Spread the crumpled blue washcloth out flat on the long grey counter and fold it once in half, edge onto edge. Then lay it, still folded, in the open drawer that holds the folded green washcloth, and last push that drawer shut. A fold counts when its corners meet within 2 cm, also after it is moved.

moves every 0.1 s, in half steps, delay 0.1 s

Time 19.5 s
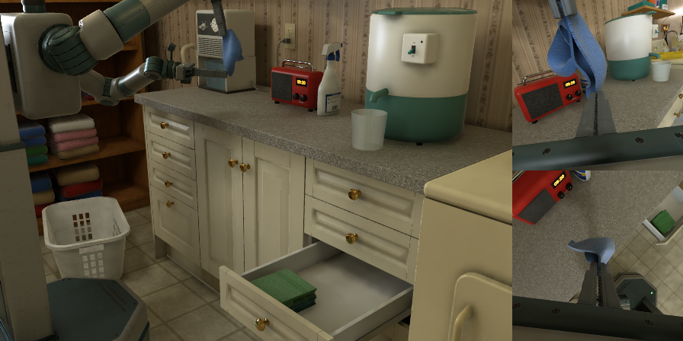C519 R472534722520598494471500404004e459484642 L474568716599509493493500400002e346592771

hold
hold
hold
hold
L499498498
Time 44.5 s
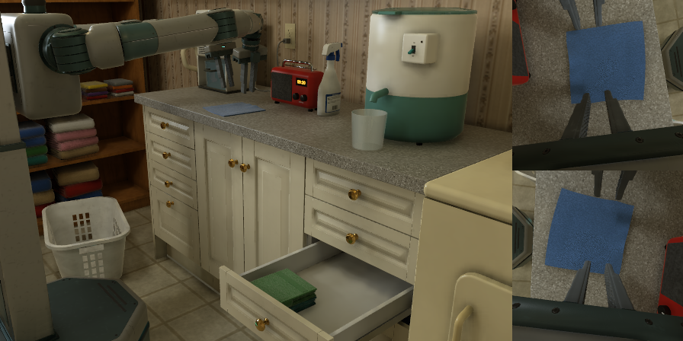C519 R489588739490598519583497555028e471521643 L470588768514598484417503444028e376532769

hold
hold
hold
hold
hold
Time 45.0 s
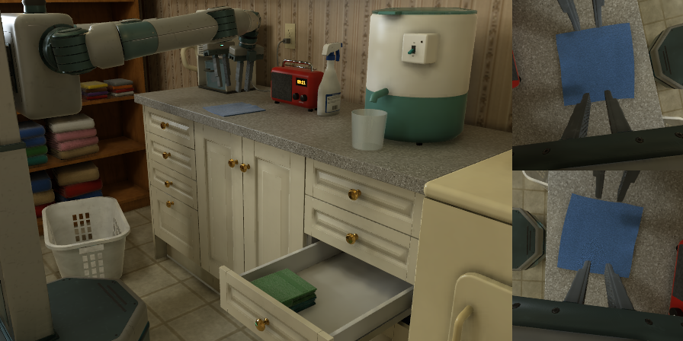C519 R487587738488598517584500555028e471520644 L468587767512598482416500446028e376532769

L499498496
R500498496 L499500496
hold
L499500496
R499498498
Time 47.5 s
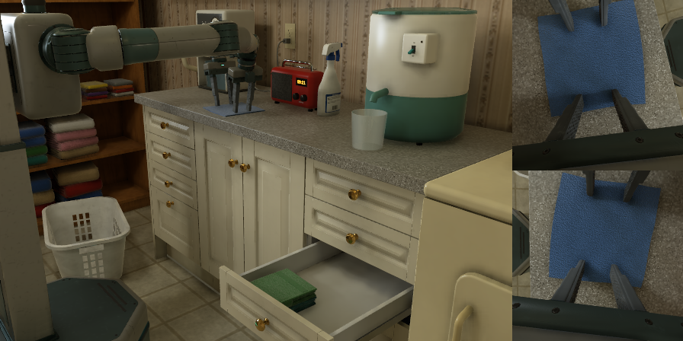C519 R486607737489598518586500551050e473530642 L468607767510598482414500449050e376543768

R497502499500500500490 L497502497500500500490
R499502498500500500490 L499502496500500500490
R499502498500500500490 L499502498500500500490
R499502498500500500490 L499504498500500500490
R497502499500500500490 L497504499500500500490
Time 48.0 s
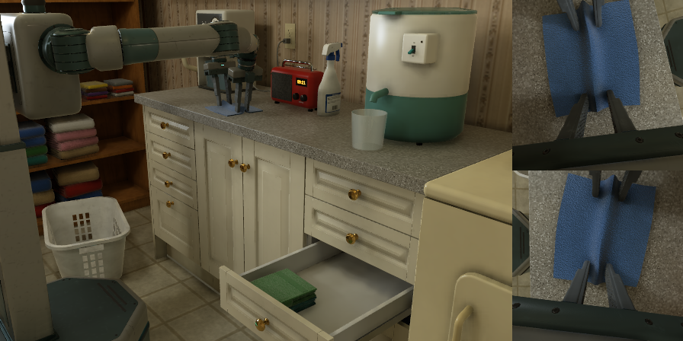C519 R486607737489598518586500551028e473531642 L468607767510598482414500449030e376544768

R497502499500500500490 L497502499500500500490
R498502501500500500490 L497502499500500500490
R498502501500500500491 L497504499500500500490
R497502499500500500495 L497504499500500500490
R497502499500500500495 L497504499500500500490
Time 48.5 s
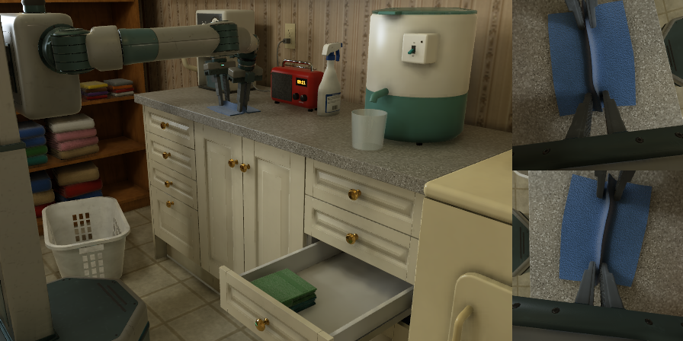C519 R486607737489598518586500551005e473531642 L468607767510598482414500449020e376544768

L497504499500500500493
L497504497500500500495
hold
hold
hold
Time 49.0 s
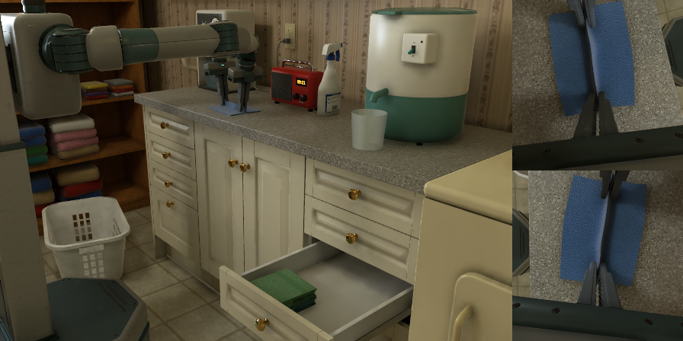C519 R486607737489598518586500551005e473531642 L468607767511598482414500449006e376544768

L497502499500500500490
hold
L497504499
hold
hold
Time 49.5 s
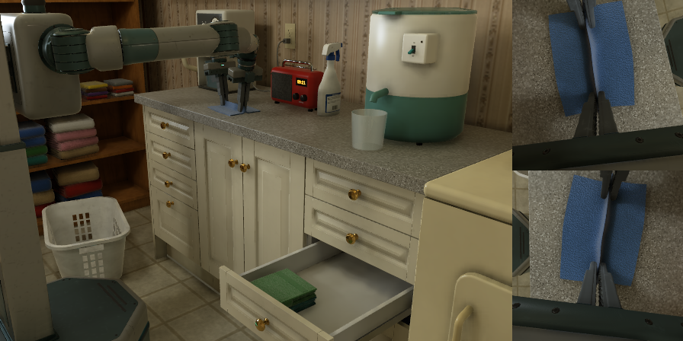C519 R486607737489598518586500551005e473531642 L468607767511598482414500449005e376544768

R504474505507494486500 L499476498509494490500
R510444509516488474500 L499448498517488478500
R516416513522484463500 L499420498525482466500
R515404511525484460500 L499406496527482461500
R515414505524490458500e510442451 L507414497527490459500
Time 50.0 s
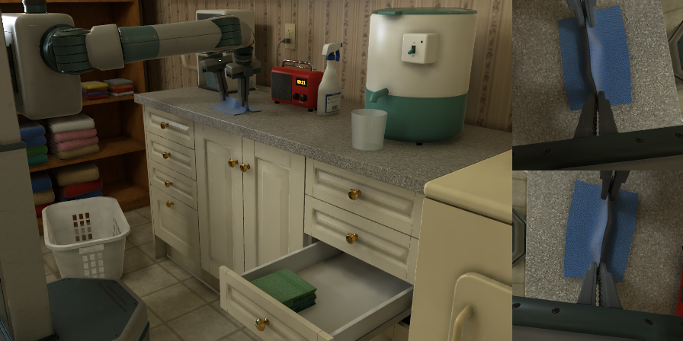C519 R489597739503596527581482556005e475524636 L469598767525597495420518443005e367541777

R517432500524500458500 L520430496525500460500
R519452493523510461500 L532450498524510462500
R517464489521518461500 L538462498524518462500
R517470484521524461500 L539470495524524462500e474508517
R512474482521526461500 L537474496523526461500
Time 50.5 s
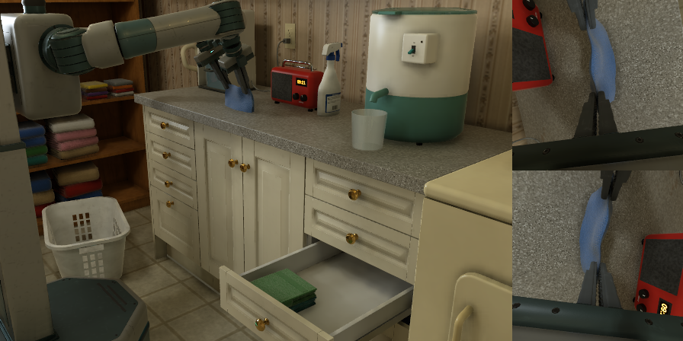C519 R493587738531586539574452546005e476514627 L475588767549587508425547453005e359539782

R508482477521526461500 L532482494523526461500
R501492476521524461500e501500502 L522494491523522461500
R481522475521518461500 L498524484523516461500
R460550475519510462500 L471552477521508461500
R439568473517504461500 L445568470519504462500
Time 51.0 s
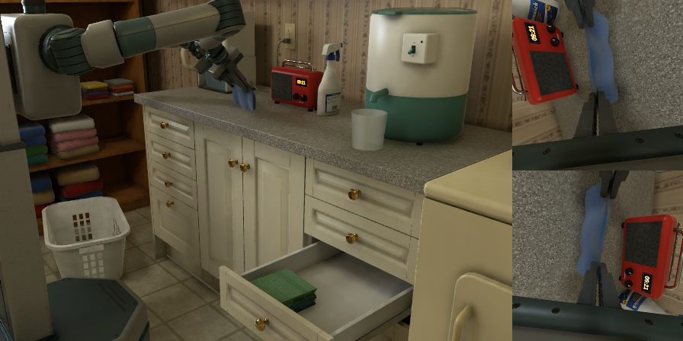C519 R492589733558569544564428528005e477516626 L478589765571569513436571472005e350547787

R428566471515504462500 L431566467517500463500
R420556467513504462500 L421556465517498463500
R417548466514506464500e484574567 L419548464516496465500
R422540467512506465500e479568571 L424538466517494467500
R430532470511506468500e475564572 L433530469516494470500
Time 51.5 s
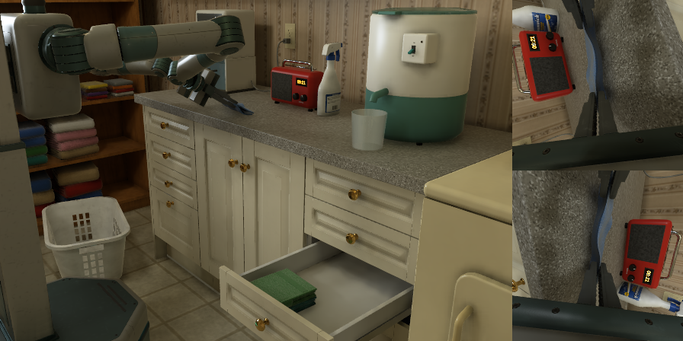C519 R477600727574548547545412519005e475530636 L463601759585549521455587481005e333568789

R438528473510506470500e472564570 L439524473515494472500e460564486
R443524476508506473500 L445522475514494475500e446582479
R460516482 L460514482510496481500
R476508488 L476508488
R491500495502502495500
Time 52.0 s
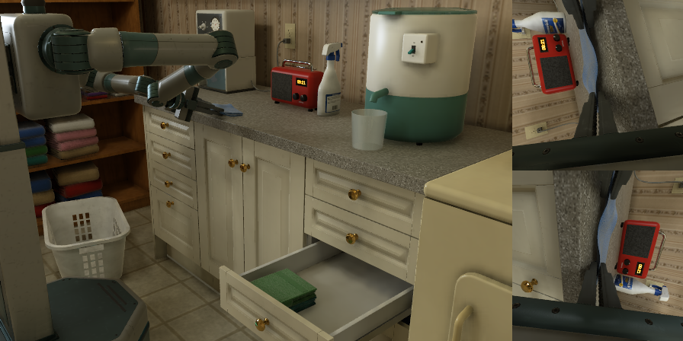C519 R467605723582533547530406513005e470540647 L453605755590533527469594487005e324582786

hold
hold
hold
hold
hold
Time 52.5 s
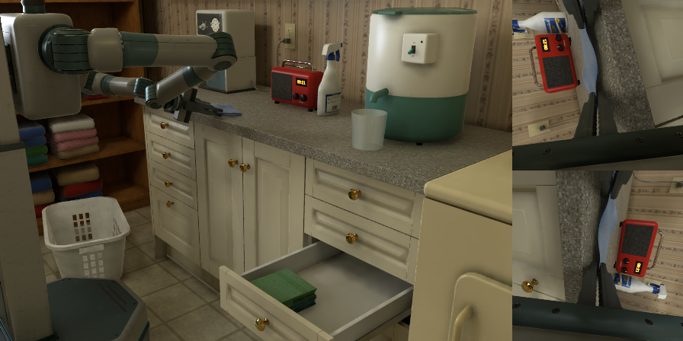C519 R467605723583532546530405513005e470541648 L453605754590533527470594487005e323583786

R501498497 L501498497
hold
hold
R499498498500500500510 L501498497500500500510
hold
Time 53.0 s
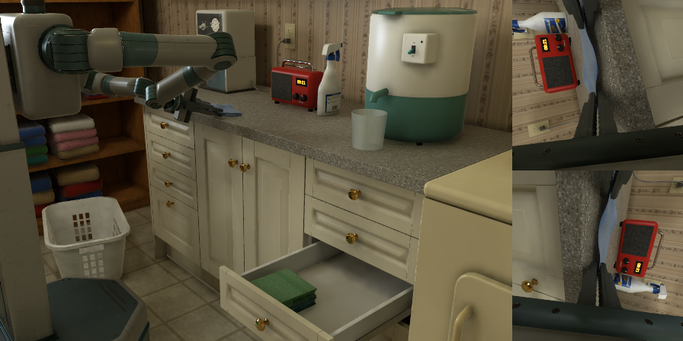C519 R467605723583532546529405512009e470540648 L453604754591532527470595487013e324583786

hold
hold
R485506491 L486506493
R465502482 L465502484500500500500
R443500471 L444498473498498501500
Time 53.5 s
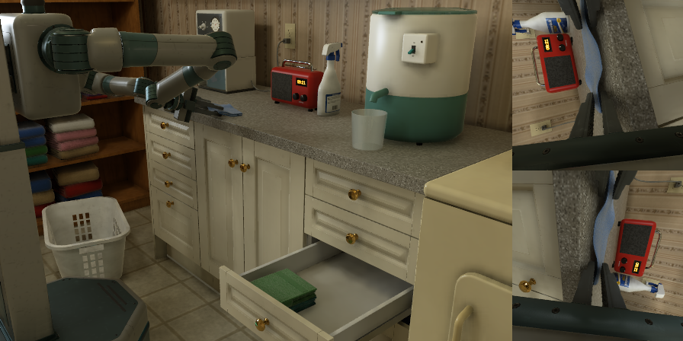C519 R467604722583531547528405512013e470540648 L453604754591531527471595488013e323583786

R425498463 L430490466494496502500
R421496459497490503500e493508514 L438478464483484505500
R427496458494476502500 L462464470464468506500
R435496457493462499500 L484454472447454508500e589510470
R441498455492454497500 L498450473437446510500
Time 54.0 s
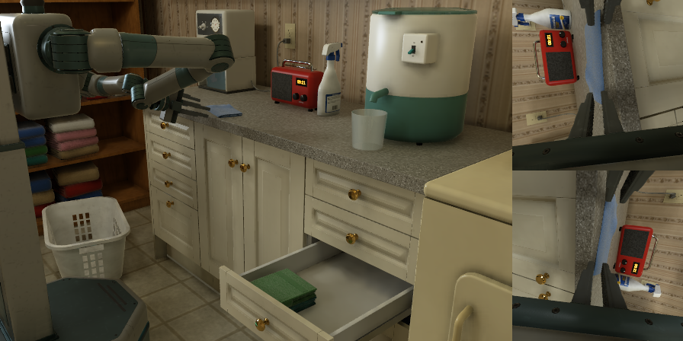C519 R452604715578532554527405517015e469541650 L443600748586538534472591469015e325586784

R443498454491452495500e527484450 L507448474434444512500
R441500455491452495500e532500435 L512450476432442512500
R450500462492460497500e532512429 L522462485432442512500
R465504473495474498500e523518445 L536476492434442512500
R481504486e516524459 L550488501434442512500
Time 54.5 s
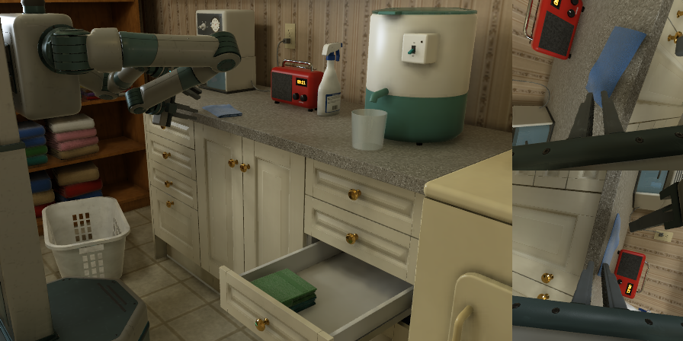C519 R442604707560534573518406529015e474541640 L446592745567562540487564424015e349587773

R491506495e510526472 L556496505433442510500
R497506499e508530473 L559500508433442510500e589486443
R497508499e507530474 L561500506433442510500e577458467
R497506499e507530474 L562498505433442510500e566430488
R497506499e505528474 L562494503435442509500e555412504
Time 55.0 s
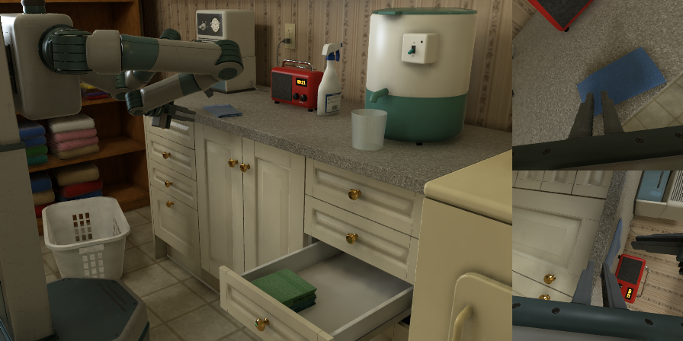C519 R442606707558534574517406530015e475547635 L458592746547583529519523404015e366582764

R497506499e504522479 L551494503445452507500e542422507
L531494503465468503500
hold
L502496499
hold
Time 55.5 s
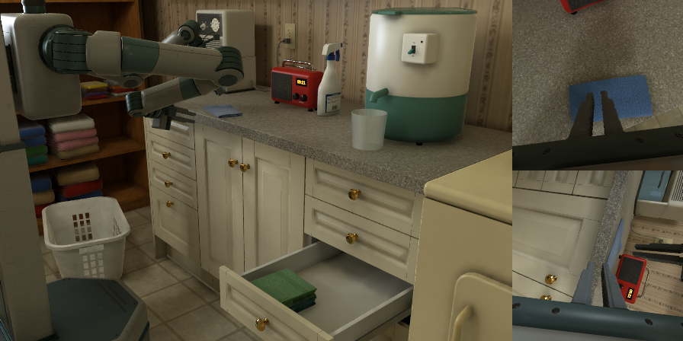C519 R442606707559534574517406530015e475550633 L465591747539590517540500408015e371572764

L497498499500500500500
hold
hold
R497498499500500500540 L504524494500502500540
R497498499500500500540 L509550490500502500540
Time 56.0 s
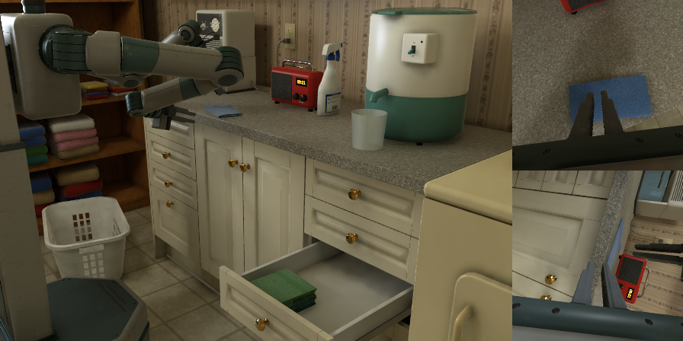C519 R442606707559534574517406530019e475550633 L465592747539590517540500408016e371572764

R497498499500500500540 L509564490500500500540
R498498501500500500534 L506560493500500500517
L502552495
L499546498
R497498499 L497532499
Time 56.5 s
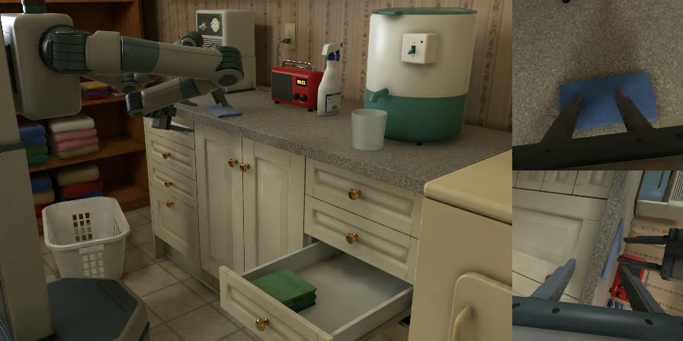C519 R442606707558534574517406530084e475550633 L467604745539591517539500408064e370579762

hold
hold
L497502499
hold
hold
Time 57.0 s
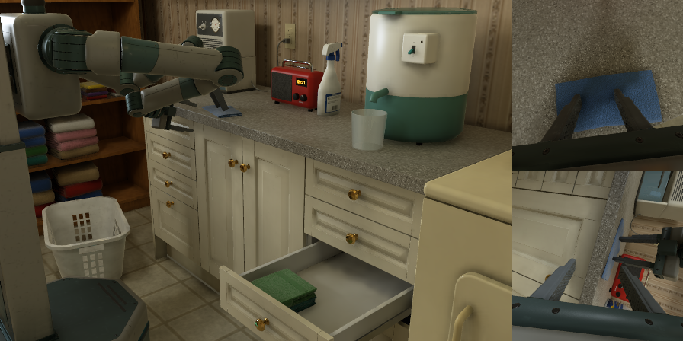C519 R442606707558534574517406530084e475550633 L467606745539590517539500408064e369580762

hold
hold
R498498501
hold
hold
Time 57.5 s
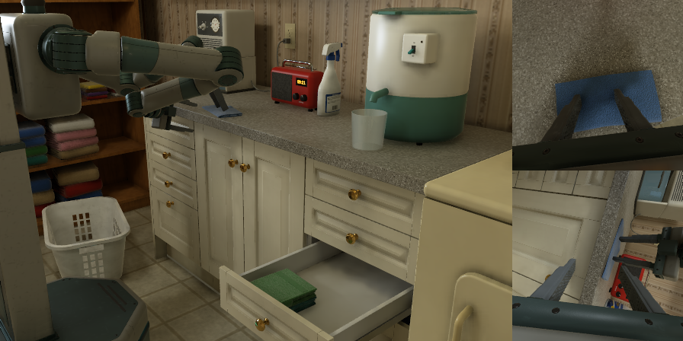C519 R442606707558534574517406530084e475550633 L467606745539590517539500408064e369580762

L497502499498508501500
L499502496498522501500
L498502494498534501500
L499500492500542500500
L499500492500546500500
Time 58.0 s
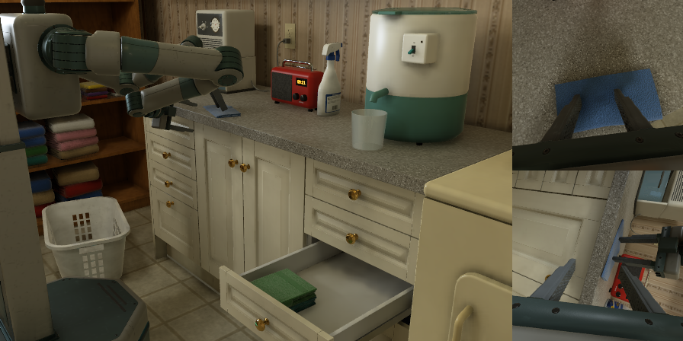C519 R442606707558534574517406530084e475550633 L467606745541591511526500403064e367580764

L498502490500548500500
L498502490498548501500
L497500488498548501500
L497500488500548500500
L497500488500548500500
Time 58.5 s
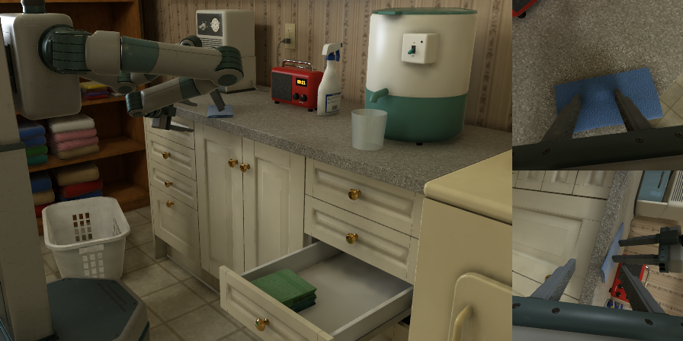C519 R442606707558534574517406530084e475550633 L467606743542591497494500400064e364578767

L497500488500548500500
L497500488498548501500
L497502488498548501500
L497500486500548500500
L497500486499548498500
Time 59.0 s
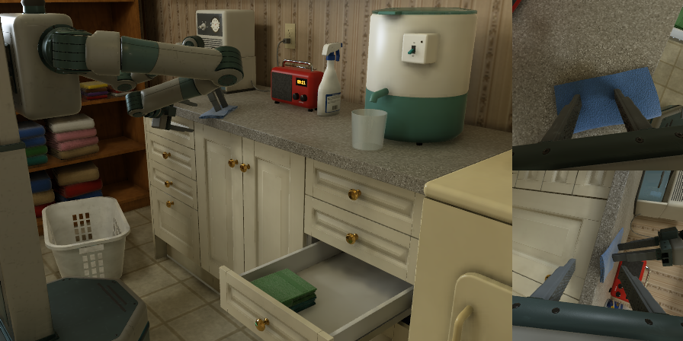C519 R442606707558534574517406530084e475550633 L467606741539591484463500407064e364576769

L496500484499548498500
L496500489498540501500
L496500491500528500500
hold
L499500496500506500500
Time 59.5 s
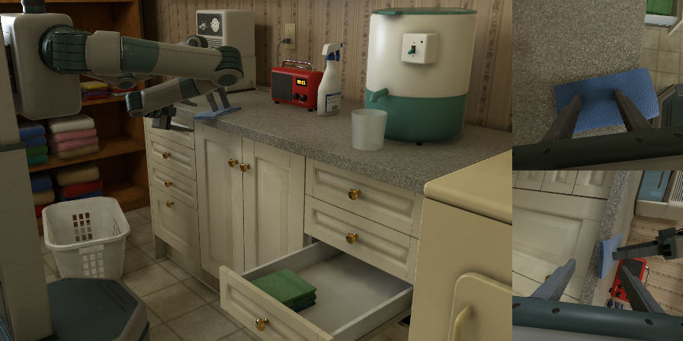C519 R442606707558534574517406530084e475550633 L466606739534591475441500419064e365574769

L497500497
hold
hold
R508498520502502499500e503510490
R520498539502504499500e502516488
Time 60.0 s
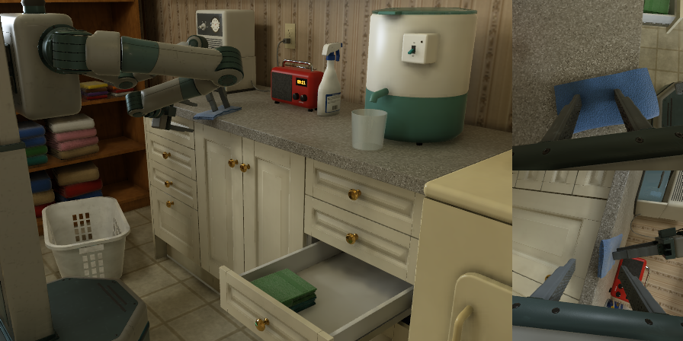C519 R442606707559534574517406530084e475550632 L466606739534591475441500419064e365574769

R531498555e499512492
R535498555500504500500
R533498549
R531498544500502500500
R531498539
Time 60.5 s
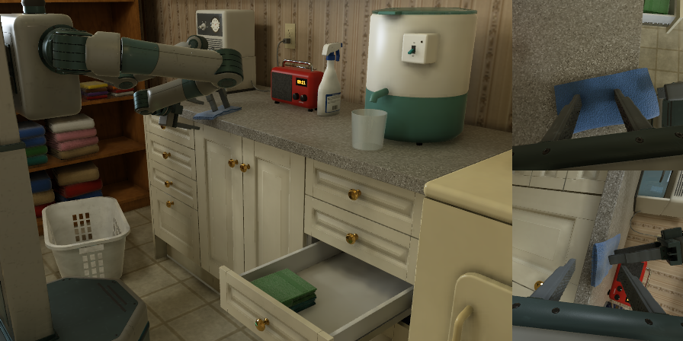C519 R448607717561534572518406529084e476551632 L466606739534591475441500419064e365574769

R528498538
R521498526
hold
hold
hold
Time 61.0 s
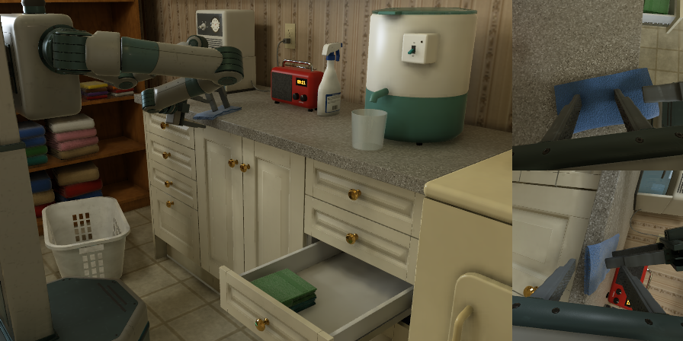C519 R452606722561534572518406529084e476550632 L466606739534591475441500419064e365574769

hold
R498498501500500500460
R498498501500500500460
R498498501500500500460
R497498499500500500460
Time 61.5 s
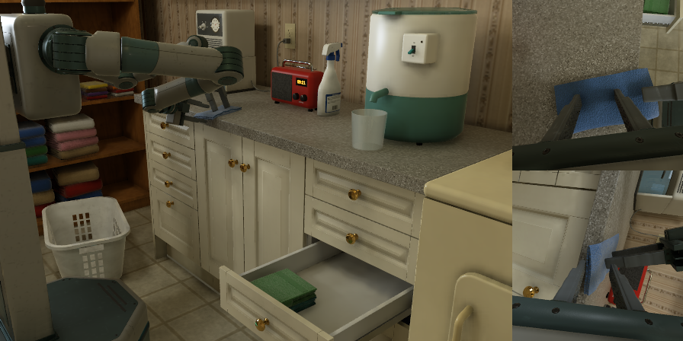C519 R452606723561534572518406529037e476550632 L466606739534591475441500419064e365574769

R499498498500500500463
hold
hold
hold
hold
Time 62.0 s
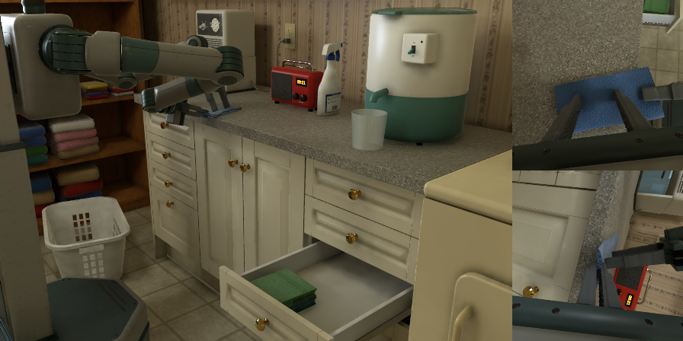C519 R452606723561534572518406529006e476549632 L466606739534591475441500419064e365574769

hold
hold
hold
hold
hold
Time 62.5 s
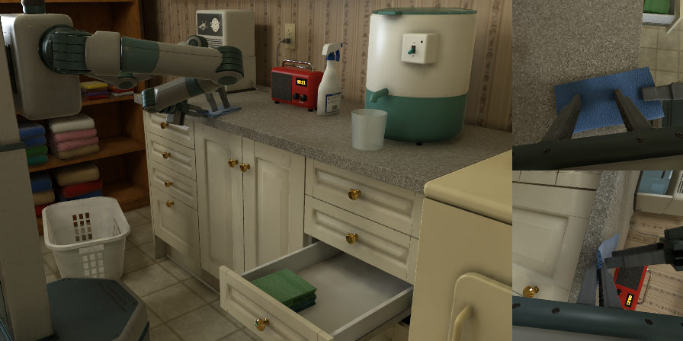C519 R452606723561534572518406529006e476549632 L466606739534591475441500419064e365574769

hold
hold
hold
L485464510
L466432522
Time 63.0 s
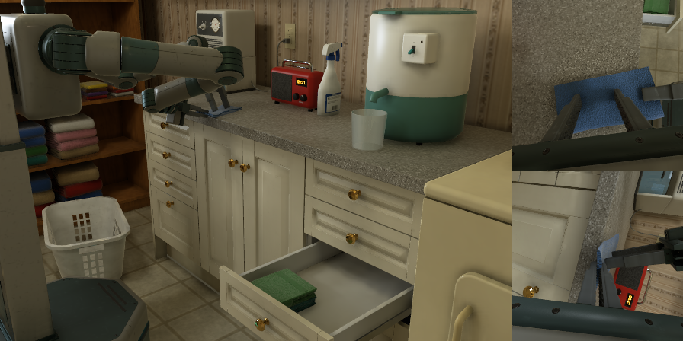C519 R453606723561534572518406529006e476549631 L466605739534591475441500419064e365574769

L434412535501498497500
L405414538502496495500
L378432539504494494500
L361446541503492492500
L350458539505490491500
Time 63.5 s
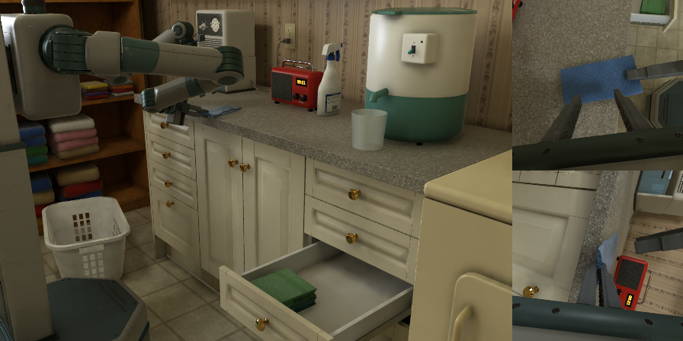C519 R452606723561534572518406529006e476549631 L448590747538590478443503418064e351571780

L346462540505490491500
R497498499 L343462539506490493500
L345462539506490493500
L345462539506490493500
L345462539505490491500
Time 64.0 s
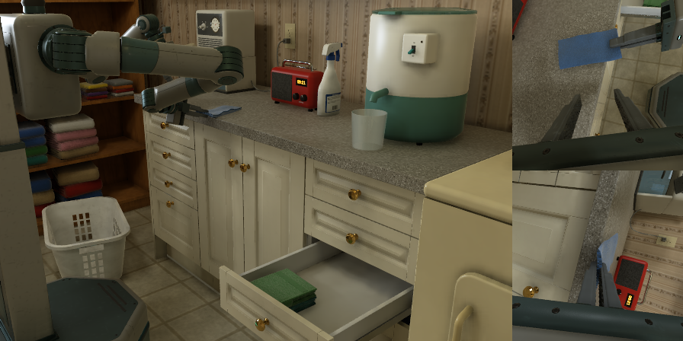C519 R452606723561534572518406529006e476549632 L418583755545588485450511414064e323571791

L344462537505490491500
L353462536504492494500
L391472524503494497500
hold
hold
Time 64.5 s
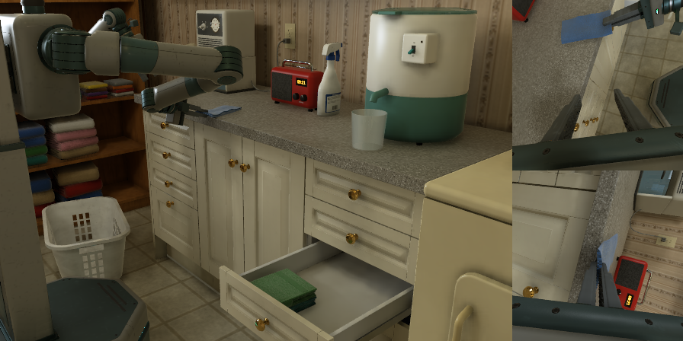C519 R452606723561534572518406529006e476549632 L393576762550586490456515412064e295566795

hold
hold
hold
hold
hold
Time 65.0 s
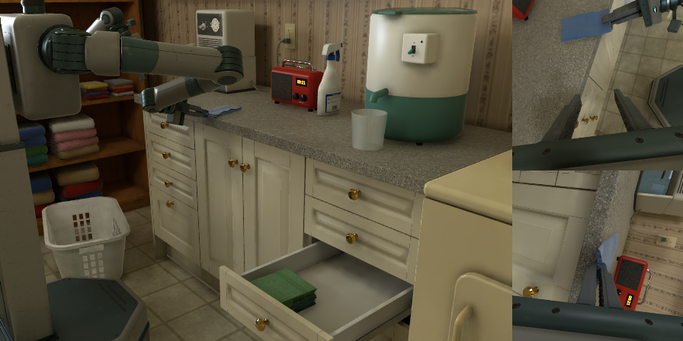C519 R452606723561534572518406529006e476549632 L393576762550586490456515412064e295566795

L499498496
hold
L497498497
hold
hold
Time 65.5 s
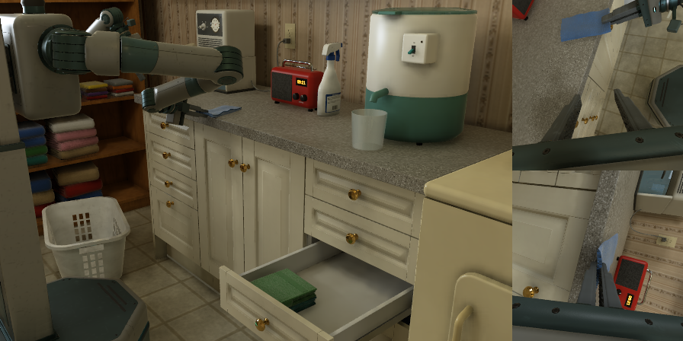C519 R452606723561534572518406529006e476549632 L392576762549586490456515412064e294566795

hold
R507464506495500504500
R512428513488500507500
R516396517481500512500e510382492 Le500502500
R514384514477500513500e506368487
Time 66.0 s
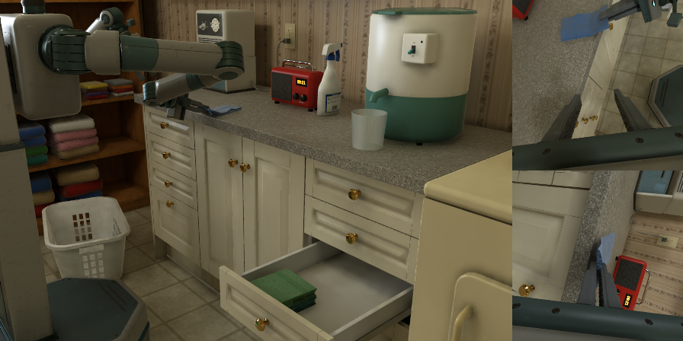C519 R454598725560539570521408534006e477541631 L392577762549586490456515412064e294566795

R515382500476504516500e504360477
R517380483475508519500e496360469
R516380459471514520500 L501496497
R517384439470518523500
R517394420468520523500
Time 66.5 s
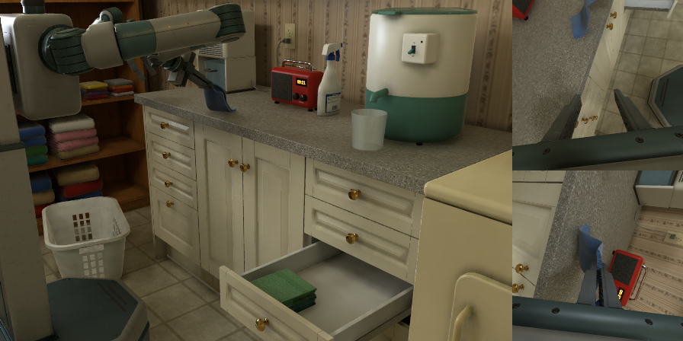C519 R457575721558558558534419547006e476513625 L392576762549586490456515412064e294566795

R520406406469522525500
R530432387472520522500
R541460371479518517500e503460384
R550498361487514510500e513498366
R557526358493510505500e513524355
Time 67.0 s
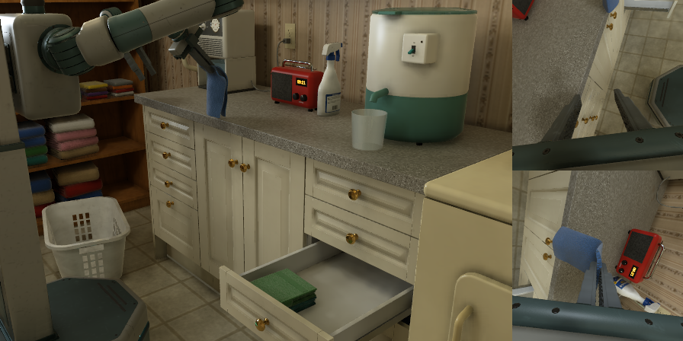C519 R464562700555573540550433554006e476500605 L392576762550586490456515412064e294566795

R560546359495510504500
R561552361497508503500
R561554363497510503500
R561556363497508503500
R561556363496508501500
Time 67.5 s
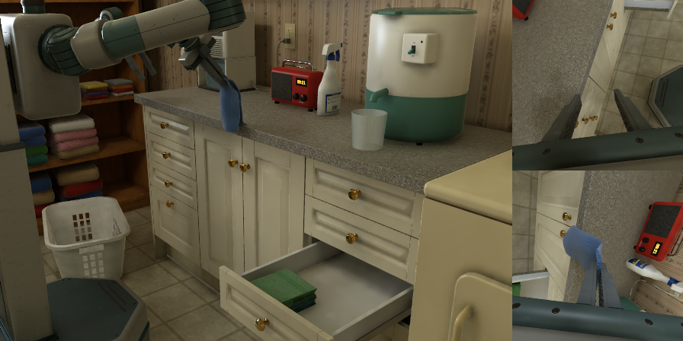C519 R476572673556575536554435553006e477511574 L393576762550586490456515412064e294566795

R559556362496508501500e458566342
R559556364496508501500
R559554364499510503500
R559554364499510503500
R559554364499510503500
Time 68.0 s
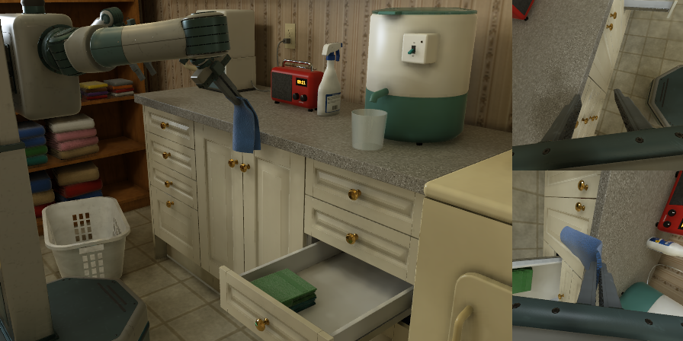C519 R489584646556577531558436551006e466525542 L393576761549586490456515412064e294566795

R562554365496508501500
R567554367496508501500
R573554369498506501500
R577552374500506500500
R583552378
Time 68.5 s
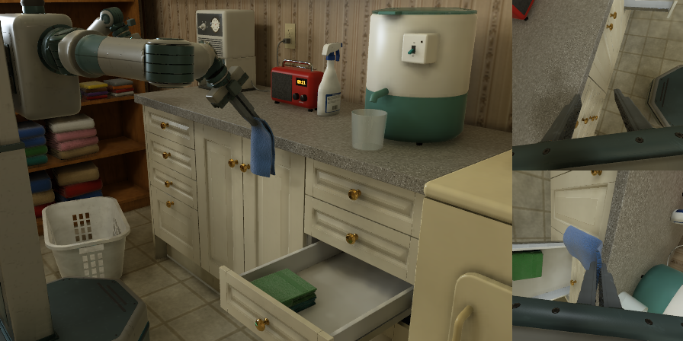C519 R503595620557578528561438549006e447536519 L393576761549586490456515412064e295566795

R588550381501502497500e425530442
R591550384e439528456
R594548387503500497500e449524464
R595548388503502497500e465516477
R595548388e476506484
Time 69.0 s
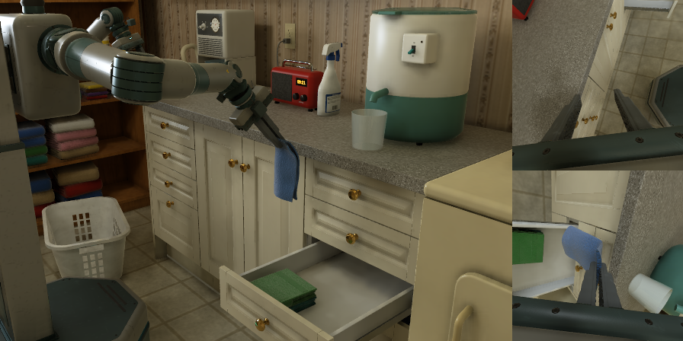C519 R521605598557577529561437548006e434541509 L393576761549586490456515412064e295566795

R595548388500502496500e489506494
R595548388500502496500
R597546388502502495500
R597548388
R595548388
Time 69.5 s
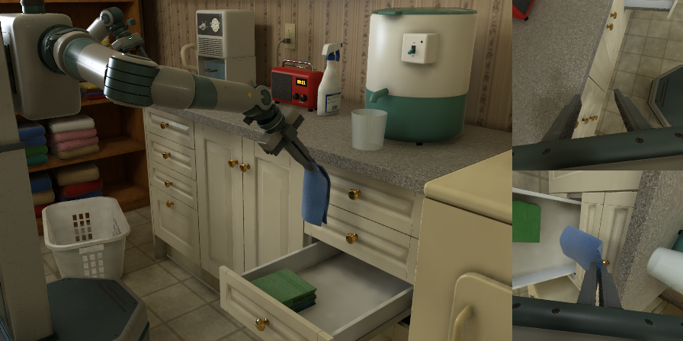C519 R541616576559575530560435547006e434541508 L393576761549586490456515412064e295566795

R594546391501500497500
R587540400
R578534410500502496500
R566530424500502496500
R546518447
